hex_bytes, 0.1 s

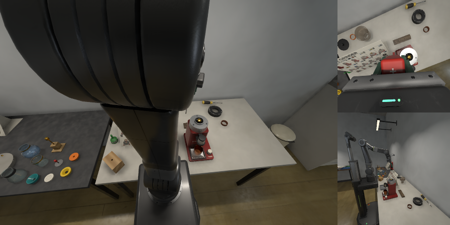R 104 376 506, 8 94 34, 98 -1 -22, 42. Base. Camera 817, 0 72 69, 100 0 0

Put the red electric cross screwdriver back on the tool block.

7B56F97FC7F880882DB5E800800800
